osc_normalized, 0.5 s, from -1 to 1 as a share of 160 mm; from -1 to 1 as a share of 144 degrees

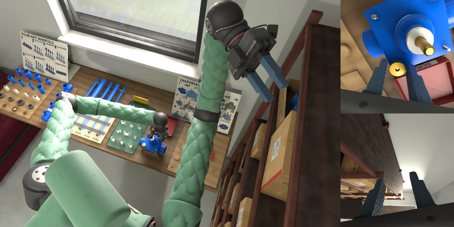R 423 -305 1091, -63 -76 -13, 4 -19 98, 40. L 661 106 115, 0 0 -100, 50 86 0, 31. Base. Camera 46 -250 1482, 49 23 -84, 44 -90 1

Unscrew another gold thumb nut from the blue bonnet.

[0.000, 0.000, 0.000, 0.000, 0.000, 0.000, 0.26, -0.004, 0.002, 0.001, -0.001, -0.001, -0.423, 0.43, 0.000, 0.000, 0.000]
